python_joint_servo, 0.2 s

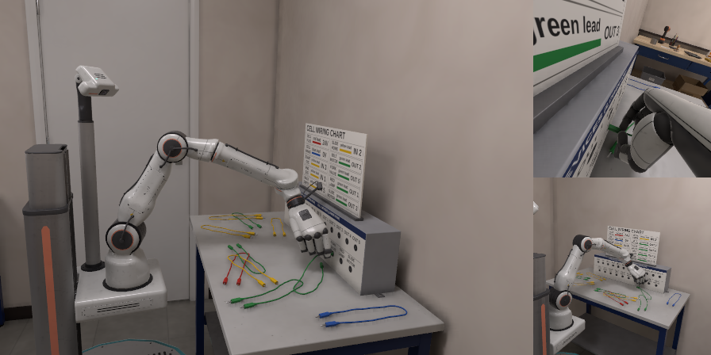R joints 15 22 91 -60 61 95, 691 -290 47, 34 -3 -94, -12 -99 -2, 0, tips 22 56 155, 26 78 158, 9 63 90, -14 60 80, -31 59 73. Torso joints 284. Base. Camera 25 -1375 573, 37 91 -20, 93 -37 4
arm.servo_j([0.267, 0.376, 1.586, -1.050, 1.061, 1.666])
arm.gripper.move(0.000)
arm.move_thumb(0.022, 0.056, 0.155)
arm.move_index(0.026, 0.078, 0.158)
arm.move_middle(0.009, 0.063, 0.090)
arm.move_ring(-0.014, 0.060, 0.080)
arm.move_little(-0.031, 0.059, 0.073)
torso.move(0.284)
base.move(0.000, 0.000, 0.000)

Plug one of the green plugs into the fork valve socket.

arm.servo_j([0.268, 0.374, 1.589, -1.048, 1.054, 1.662])
arm.move_thumb(0.024, 0.049, 0.154)
arm.move_index(0.026, 0.084, 0.156)
arm.move_middle(0.009, 0.062, 0.101)
arm.move_ring(-0.014, 0.057, 0.091)
arm.move_little(-0.030, 0.056, 0.081)
